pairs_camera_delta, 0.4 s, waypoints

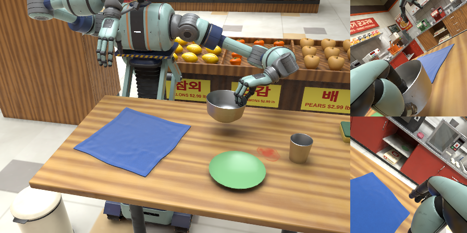R -221 -217 1172, 4 84 54, -24 53 -81, 96, tips 15 -12 123, 21 106 124, 4 106 125, -13 107 122. L 243 -56 1210, -36 84 40, 89 19 41, 0, tips 16 -37 124, 20 -50 125, 5 -49 124, -12 -50 121. Camera 717, -4 -84 -54

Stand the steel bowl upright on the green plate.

R: position x=+0 y=+0 z=+0 | L: position x=-13 y=+75 z=-121 rotation rx=-0.5 ry=-16.4 rz=-9.8 thumb thumb_x=+3 thumb_y=-29 thumb_z=-14 index index_x=-1 index_y=+19 index_z=-9 middle middle_x=+0 middle_y=+5 middle_z=-3 ring ring_x=+0 ring_y=+3 ring_z=-1
